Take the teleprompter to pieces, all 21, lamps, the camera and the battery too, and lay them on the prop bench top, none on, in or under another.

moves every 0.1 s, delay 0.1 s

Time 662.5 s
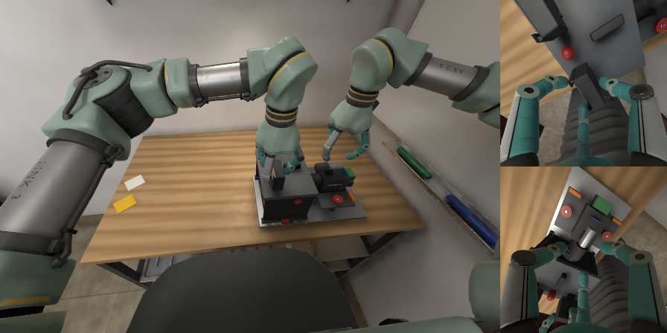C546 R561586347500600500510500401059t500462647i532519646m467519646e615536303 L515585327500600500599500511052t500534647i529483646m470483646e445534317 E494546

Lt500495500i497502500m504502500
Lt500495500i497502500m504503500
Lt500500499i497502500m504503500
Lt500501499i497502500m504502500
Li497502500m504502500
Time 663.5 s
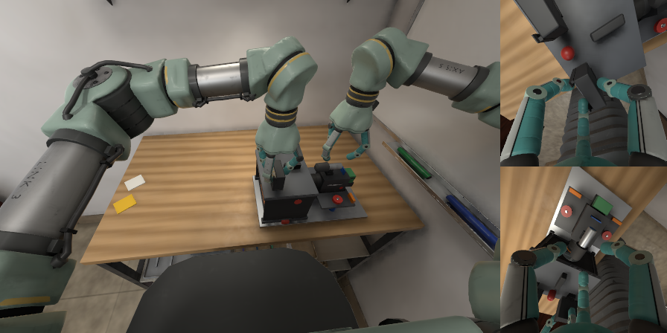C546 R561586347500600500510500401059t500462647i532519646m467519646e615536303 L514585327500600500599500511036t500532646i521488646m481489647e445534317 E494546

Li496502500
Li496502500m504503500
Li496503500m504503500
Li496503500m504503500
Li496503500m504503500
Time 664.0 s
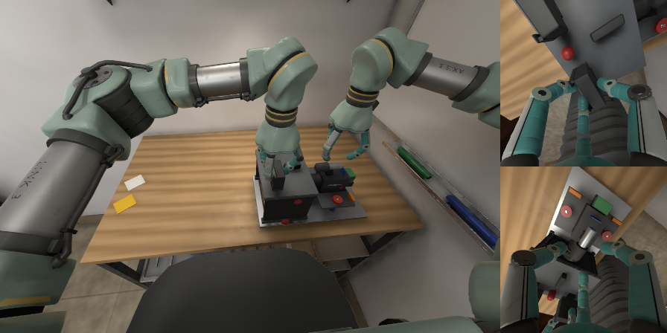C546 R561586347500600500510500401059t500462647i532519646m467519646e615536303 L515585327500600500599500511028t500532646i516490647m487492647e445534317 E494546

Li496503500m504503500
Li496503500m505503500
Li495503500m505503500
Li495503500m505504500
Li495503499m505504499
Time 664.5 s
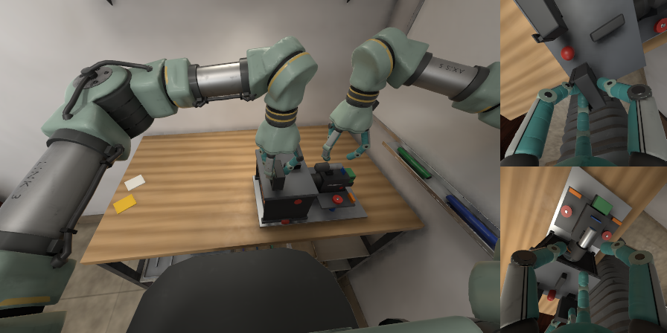C546 R561586347500600500510500401059t500462647i532519646m467519646e615536303 L515585327500600500599500511019t500532646i510494647m492494648e445534317 E494546

Li495503500
Lt500497499i495503497m506505496
Lt500491498i488507492m514509491
Lt500485495i482511486m520513485
L500497499t500485495i481511486m522513484
L500496499t500484494i481511486
L500494499m522513484
L500491498
L501489498
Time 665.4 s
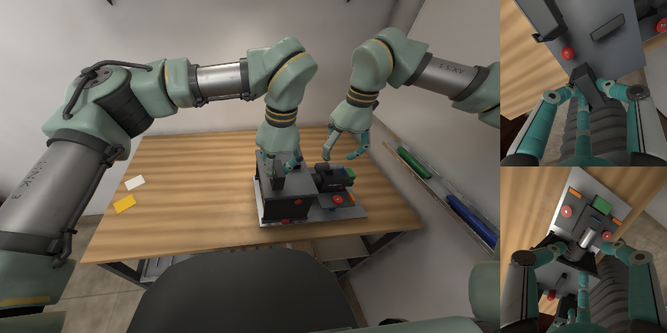C546 R561586347500600500510500401059t500462647i532519646m467519646e615536303 L515585327500600500599500511012t500529646i506496646m495496647e446534317 E494546

L501487498
L500489498
L499489498i481510487
L499489498i481511486
L499489497m520512484
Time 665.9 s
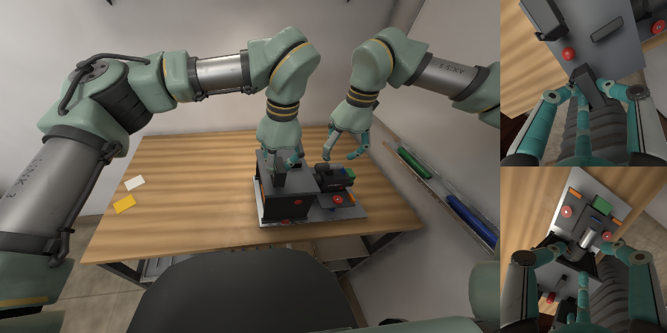C546 R561586346500600500510500401059t500462647i532519646m467519646e615536303 L515582328500600500599500511012t500530646i506497646m496497647e446532316 E494546

L499489497
L499489497m520512485
L499489497i480511486
L499488496
L499488495
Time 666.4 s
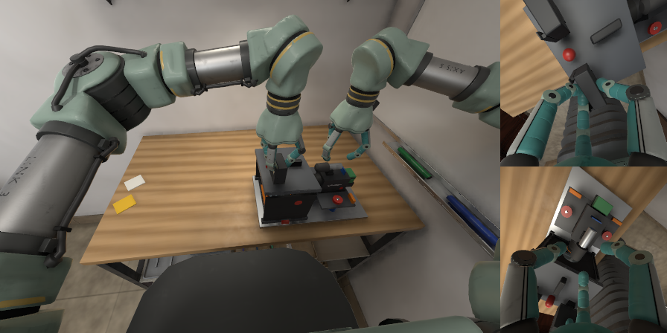C546 R561586346500600500510500401059t500462647i532519646m467519646e615536302 L515579328500600500599500511012t500530646i507497646m496497647e446529315 E494546

L499489495
hold
L499494497
L499496497m519512486
hold
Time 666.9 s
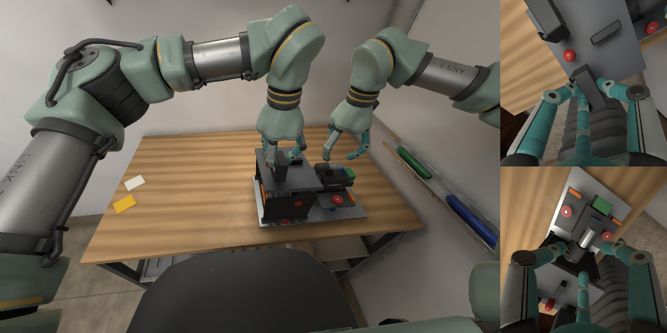C546 R561586346500600500510500401059t500462647i532519646m467519646e615536303 L515576327500600500599500511012t500530646i507497646m496497647e446528315 E494546

Lm520512484
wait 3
L499499497
L499500497
L498503497
L498505497
L498506498
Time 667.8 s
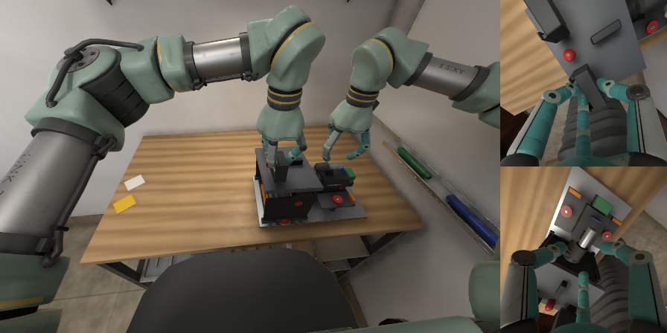C546 R561586346500600500510500401059t500462647i532519646m467519646e615536303 L515577327500600500599500511012t500530646i506497646m496497647e446528315 E494546

L499506498500500500500
L499506498
L499506497
L500506497
L500505496
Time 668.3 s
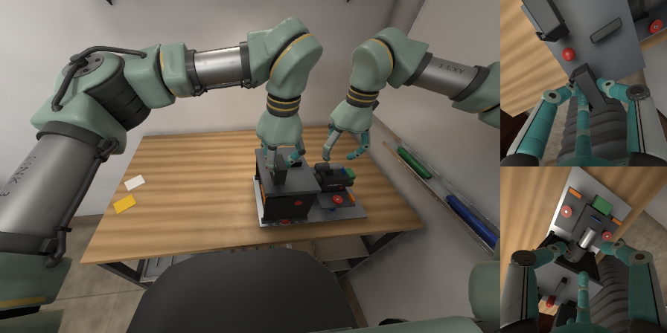C546 R561586347500600500510500401059t500462647i532519646m467519646e615536303 L515580327500600500599500511012t500530646i506497646m496497647e446530316 E494546

L500505497
L499505497
L499505498
L499503498
L499503498
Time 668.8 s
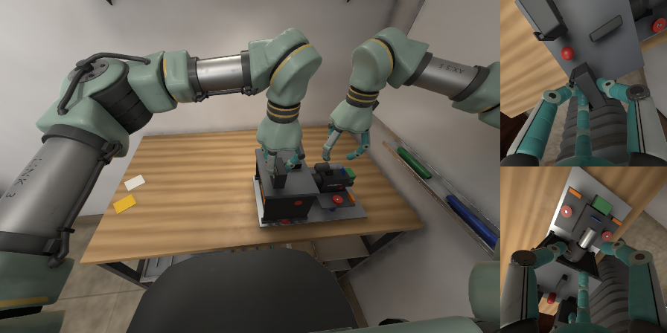C546 R561586346500600500510500401059t500462647i532519646m467519646e615536303 L515583327500600500599500511012t500530646i506497646m496497647e446532316 E494546

L499502498
L499502499
L499502499
L499502499
L499502498
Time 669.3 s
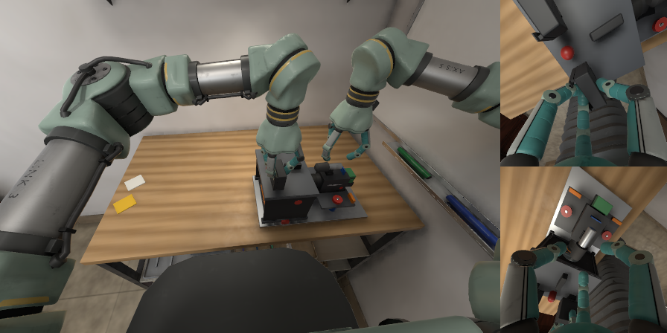C546 R561586347500600500510500401059t500462647i532519646m467519646e615536303 L515584327500600500599500511012t500530646i506497646m496497647e446533317 E494546

hold
hold
hold
hold
Re498495501
Re498487499 Le503505501
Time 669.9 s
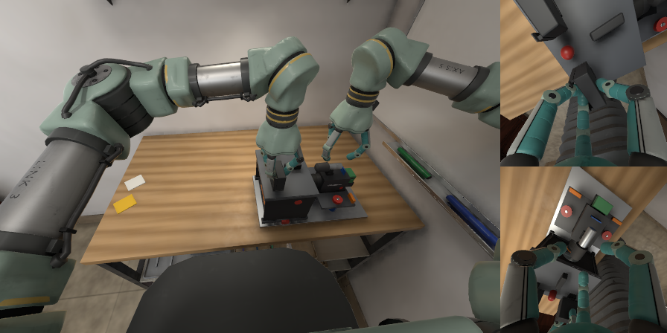C546 R561586347500600500510500401059t500462647i532519646m467519646e615536303 L515585327500600500599500511012t500529646i506497646m496497647e446534317 E494546

Re497478497
Re495473496
Re494471495
Re493470495
Re491470495
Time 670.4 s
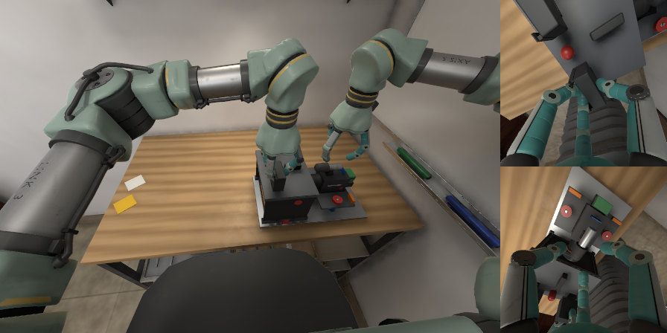C546 R561586347500600500511500401059t500462647i532519646m467519646e615529301 L515585326500600500599500511012t500529646i506497646m496497647e446535317 E494546

Re490469495
Re488469495
Re486468495
Re484468495
Re483470496
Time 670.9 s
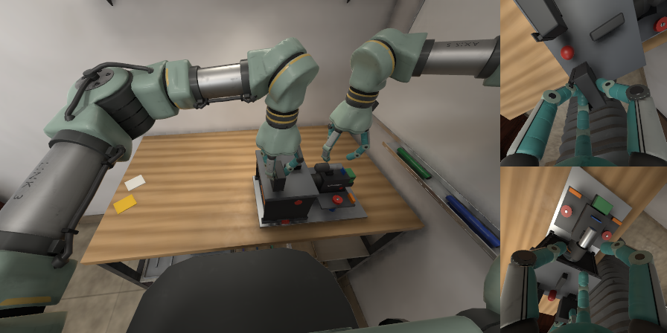C546 R561586347500600500511500401059t500462647i532519646m467519646e612517298 L515585327500600500599500511012t500529646i506497646m496497647e446535317 E494546

hold
hold
hold
hold
hold
R497498499500500501500t500505500i496498500m504498500
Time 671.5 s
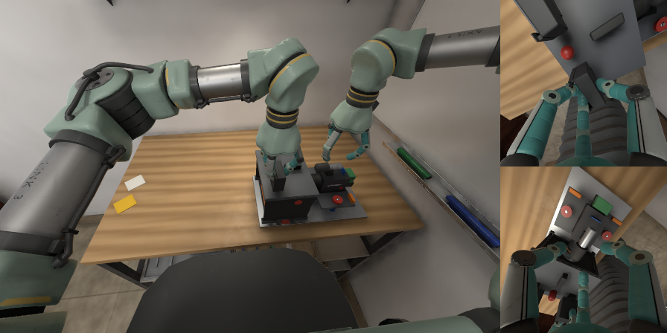C546 R561586347500600500510500401059t500462647i532519646m467519646e608509297 L515585327500600500599500511012t500529646i506497646m496497647e446535317 E494546

R495497499500500503500
R491497498499500507500t500505500i496498500m504498500e508515503
R487496497499500511500t500505500i496498500m504498500e514524503
R483497496498500515500t500505500i496498500m504498500
R480496496498500519500t500505500i496498500m504498500 L500499499
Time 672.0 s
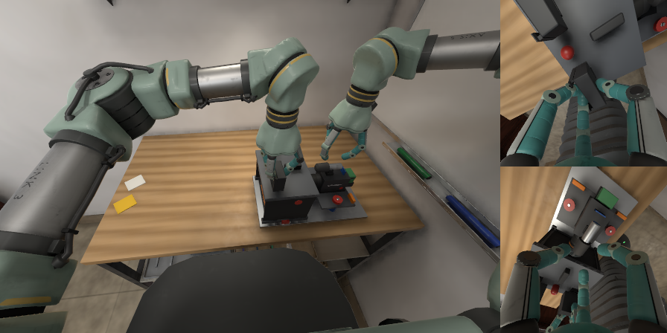C546 R558585346492600499511500401047t500470647i527516646m472516646e610512297 L515585327500600500599500511012t500529646i506497646m496497647e446535317 E494546

R477495496498500521500t500505500i496498500m504498500 Lt500485495m521513484
R475494496498500522500t500505500i496498500m504498500
R474495496498500522500t500505500i496497500m504498500
R473498495498500522500t500505500i496497500m504498500
R471501495498500520500t500505500i496497500m504498500
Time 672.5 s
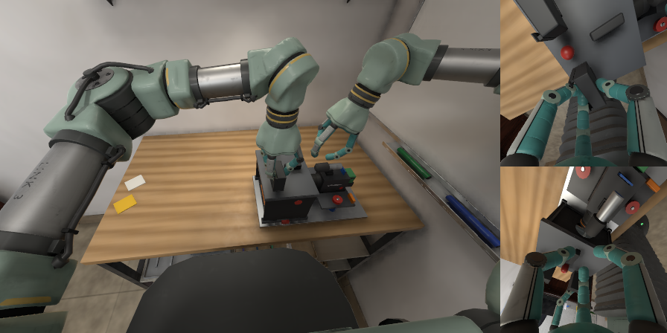C546 R549584345465594496511500401033t500478647i521513646m478513646e616521296 L515585327500600500599500511012t500529646i506497646m496497647e446535317 E494546

R469503495498501519500t500505500i496498500m504498500
R467505496499501517500t500505500i496498500m504497500
R467507496499501515500t500505500i496498500m504497500
R470508497499500513500t500505500i496498500m504497500
R474507498499500511500t500505500i496498500m504498500
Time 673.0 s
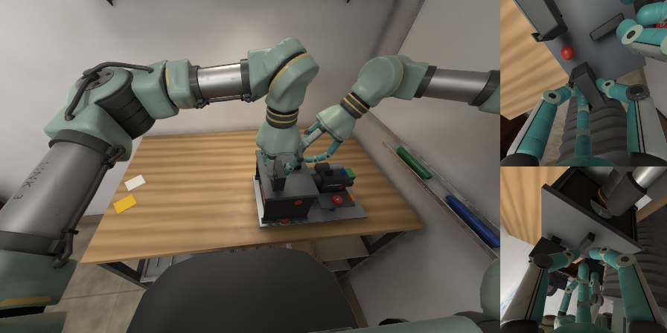C546 R536586344445583495510500400018t500486647i516509646m484509646e618529298 L515585327500600500599500511012t500529646i506497646m496497647e446535317 E494546

R480505498499500509500t500505500i496498500m504498500
R486503498t500505500i496497500m504498500
R492501498500500504500t500505500i496497500m504498500
Rt500505500i496497500m504497500
R498499499i495498500m504497500
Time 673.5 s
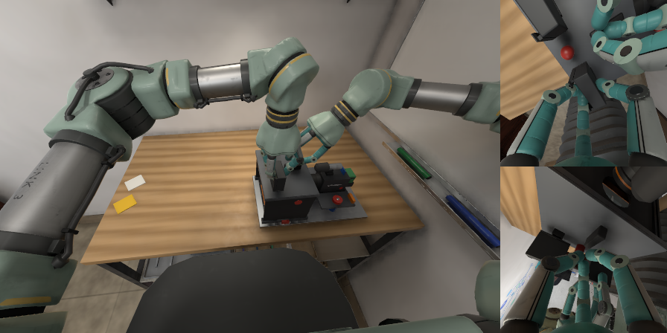C546 R529588344437577494510500401005t500493647i510506647m490506647e618534300 L515585327500600500599500511012t500529646i506497646m496497647e446535317 E494546

Ri495497500m504497500
Ri495497499m505497499
Rt500505497i494496497m505497497
Rt500517490i479488485m520488486
R499500499t500529478i466480467m533481468
R499501499t500536469i460476453m540477454
R497503500m539477455
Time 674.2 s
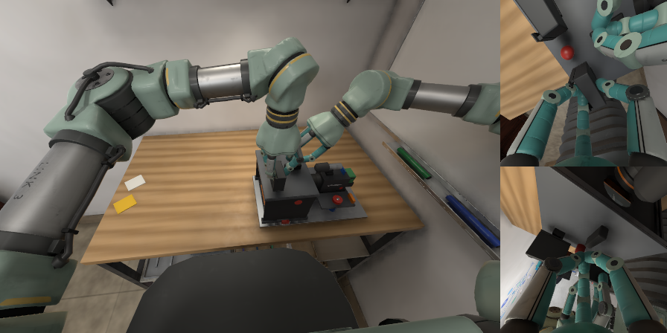C546 R529588344436577494510500401000t500496646i505504646m495504646e618535300 L515585327500600500599500511012t500529646i506497646m496497647e446535317 E494546

R497504500
R497505500t500534471
R498505500
R499505500
R499504500
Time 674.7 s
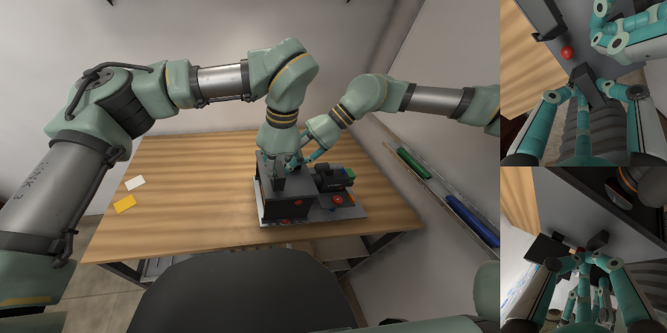C546 R529590344436577494510500401000t500497646i505505646m495505646e617536301 L515585327500600500599500511012t500529646i506497646m496497647e446535317 E494546

R499503500
R499503499
R499502499
R499503499
R499498499i462476455 L499499499
hold
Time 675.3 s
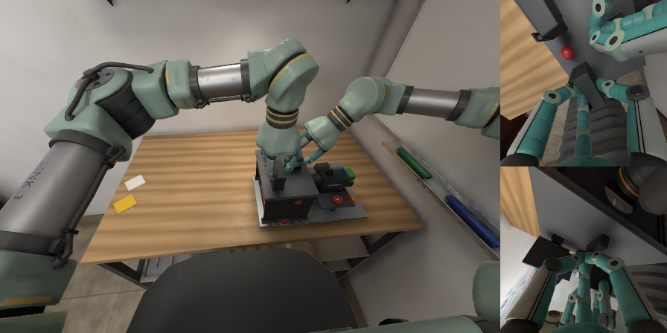C546 R529591345436577494510501401000t500497646i504505646m495504646e617536301 L515585327500600500599500511012t500529646i506496646m496496647e446535317 E494546

Rm538477456
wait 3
R500500499
R500503499
R500506499
R499508499
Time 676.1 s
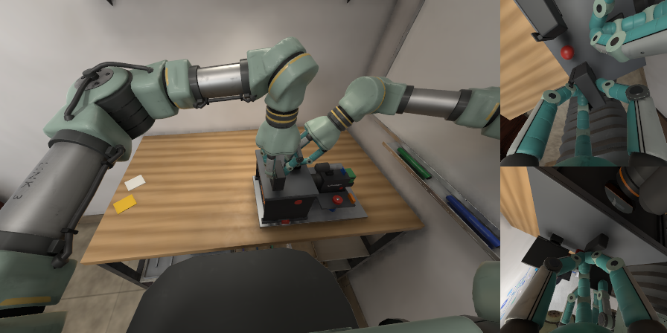C546 R529591345436577494510500401000t500497646i504505646m495504646e617536301 L515585327500600500599500511012t500529646i506497646m496496647e446535317 E494546

R499508498500500499500 Lm521514484
R499507498
R499506498
hold
hold
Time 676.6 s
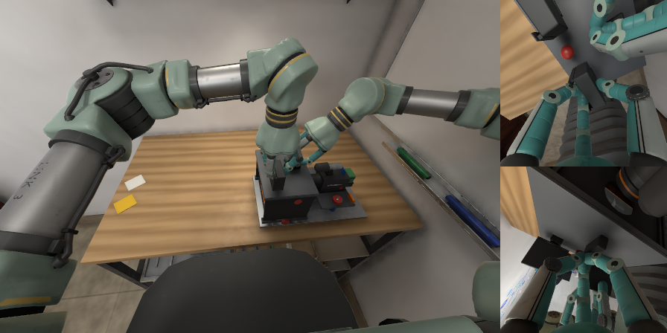C546 R529592345436577494510501401000t500496646i503505645m494504646e617537301 L515585327500600500599500511012t500529646i506497646m496497647e446535317 E494546

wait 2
L500498498
L499498499
L499497500
L499496501
L499495501
L499494500
L499493500m521513483
L499491500
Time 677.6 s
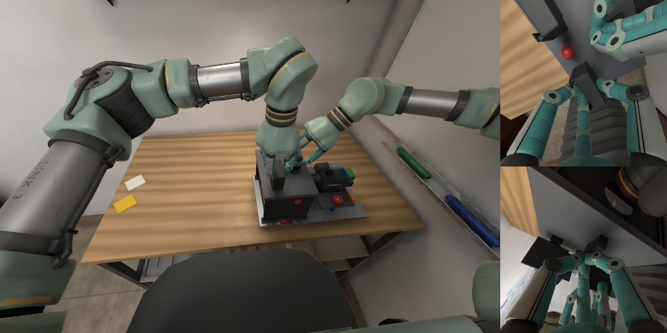C546 R529592345436577494510501401000t500496646i503505645m494504646e617537302 L515585327500600500599500511012t500530646i506497646m496497647e446535317 E494546

L499491499t500484494
L499493499
R499507498 L499493499
L499492500
L499492499
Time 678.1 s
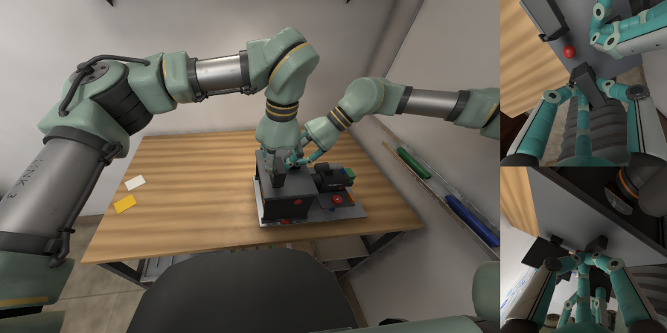C546 R529592345436577494510501401000t500496646i503505645m494504646e617537302 L514582328500600500599500511012t500530646i506497646m496497647e446533317 E494546

Ri464476457 L499492499
L499492498
L499492499
L499492499
hold
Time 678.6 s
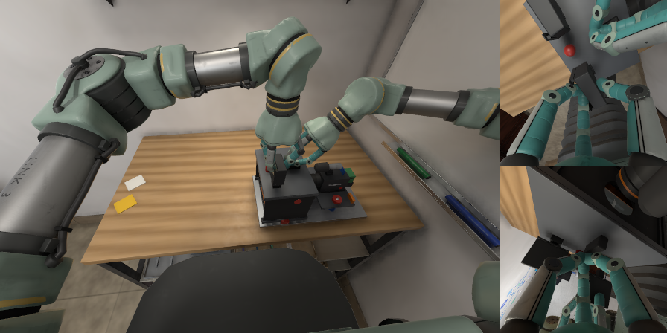C546 R529592345436577494510501401000t500496646i503505645m494503646e617537302 L514579328500600500599500511012t500530646i506497646m496497647e446531316 E494546

L499495500
hold
Li481510486
L499499499
hold
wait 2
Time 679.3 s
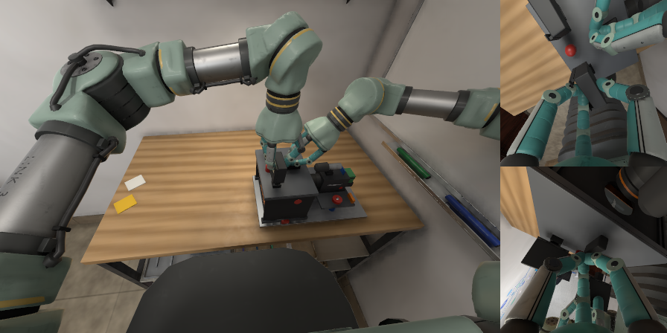C546 R529592345436577494510501401000t500496646i503505645m494503646e617537302 L514578328500600500599500511012t500530646i506497646m496497647e446530316 E494546

L494496498500500499500
L489494497501499498500
L479489495501498495500
L468487492501497493500
L456488490501496490500i481510487
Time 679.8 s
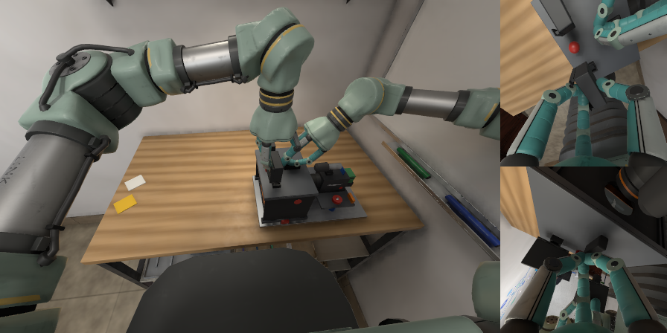C546 R529592345436577494510501401000t500496646i503505645m494503646e617537302 L511576327503600501599497512012t500530646i506497646m496497647e442529316 E494546

L446492488502496487500e428522493
L438499487502496485500
L434504486503496483500
L431509485503496483500
L430512485503496483500
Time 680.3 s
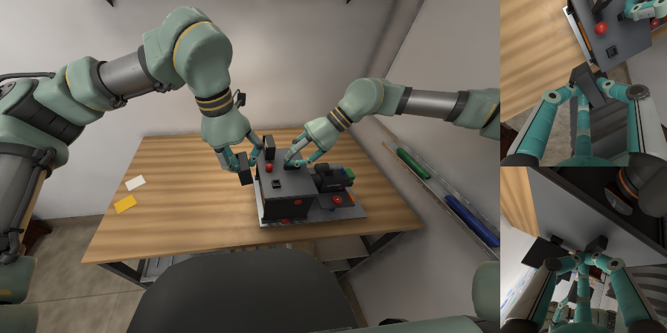C546 R529592345436577494510501401000t500496646i503505645m494503646e617537302 L490575323521598504596478517012t500530646i506497646m496497647e415538313 E494546

L431514485503496483500
L432516485503496483500
L435518485503496483500e425548433
L437521486503496483500
L439527488503497484500
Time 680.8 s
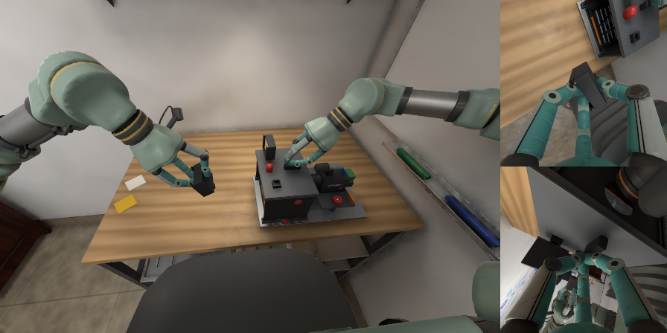C546 R529592345436577494510501401000t500496646i503505645m494503646e618537302 L465581317543590510587456520012t500530646i506497646m496497647e382555294 E494546

L439532490504498485500
L440537492504498486500
L442540493504498486500
L444540493504498486500
L446540492504499486500
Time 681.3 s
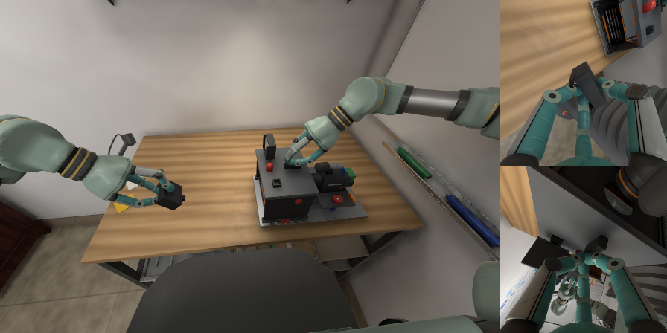C546 R530591346436577495510501400000t500496646i503505645m494503646e618536302 L443593315560578516576438520012t500530646i506497646m496497647e362567261 E494546

L448539491504499486500
L450539490504499486500
L451540490504498487500
L453541492504498488500
L459541494503498491500
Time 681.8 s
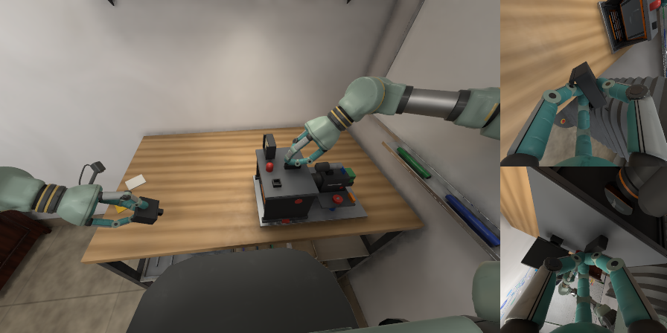C546 R530591346436577495510501400000t500496646i503505645m494503646e618536302 L424609311574564520562424517011t500530646i506497646m496497647e356564236 E494546

L468539495502499493500
L477537496
L485534497501500497500
L492529498
L496524500
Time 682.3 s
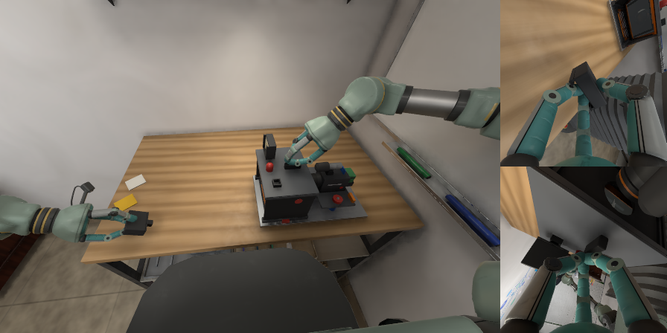C546 R530591346436577494510501400000t500496646i503505645m494503646e618536302 L413624310579557522555418516011t500530646i506497646m496497647e356565232 E494546

L499518501
L500514501
L500509501
L500506501
L500502500
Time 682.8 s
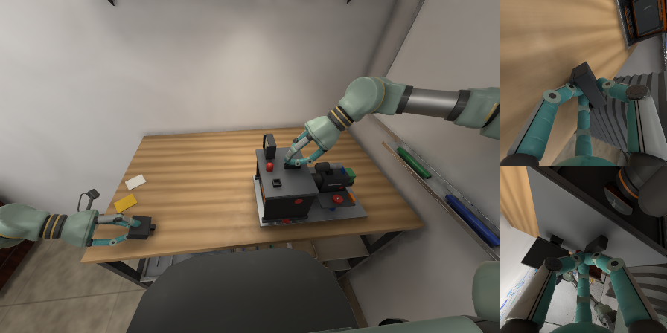C546 R530591346437577494510501400000t500496646i503505645m494503646e618536302 L412630311579557523555418516011t500530646i506497646m496497647e356570233 E494546

hold
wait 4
L502499500
hold
hold
hold
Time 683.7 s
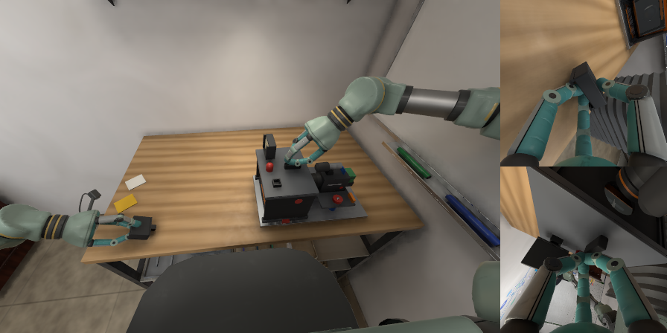C546 R530591346437577494510501400000t500496646i503505645m494503646e618536302 L412631311579557523555418516011t500530646i506497646m496497647e357570233 E494546

L501499500
Li482510488
hold
Lt500487495i486507491m516509488
Lt500496499i495503498m506503497
L500498500t500501500i501500500m499500500
Lt500502500i502499500m498499500
Lt500503499i503499499m497499499
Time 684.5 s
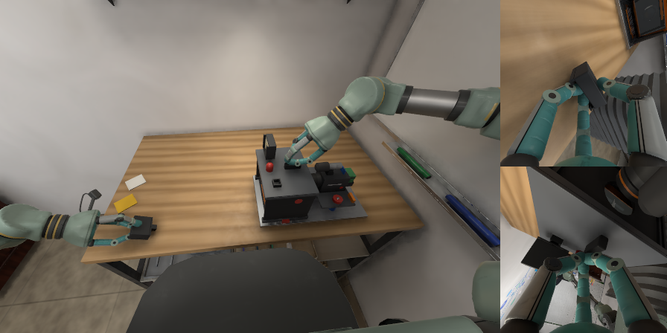C546 R530591346437577494510501400000t500496646i503505645m494503646e618536302 L413631311579557523555418516015t500532647i508496647m495496648e357570234 E494546

Lt500504499i503498499m497499499
Lt500512500i517490500m483490499
Lt500518501i526485501m471484500
Lt500522501i529483501m467482500
Lt500514500i522487500m477488500
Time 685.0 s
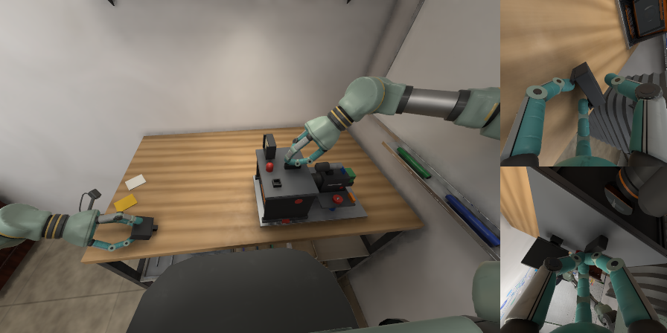C546 R530591346437577494510501400000t500496646i503505645m494503646e618536302 L412631311579557523555418516056t500548647i527485647m474485647e357570234 E494546

Lt500504499i511493499m489494499
Lt500497500
Lt500494500
Lt500494500
Lt500494500i500501500
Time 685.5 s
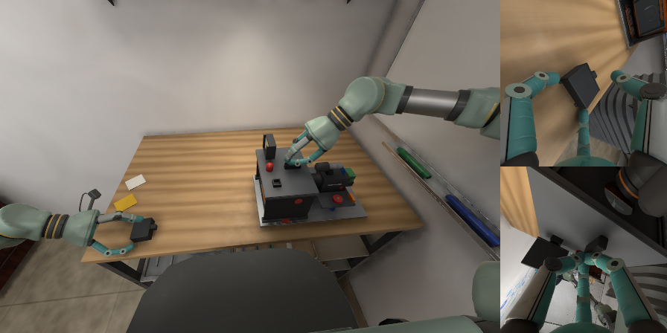C546 R530591346436577494510501400000t500496646i503505645m494503646e618536302 L412631311579557523555418516084t500553647i542475646m458476646e357570234 E494546

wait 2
Li499500500
L500498499
hold
L500497500
L500497500
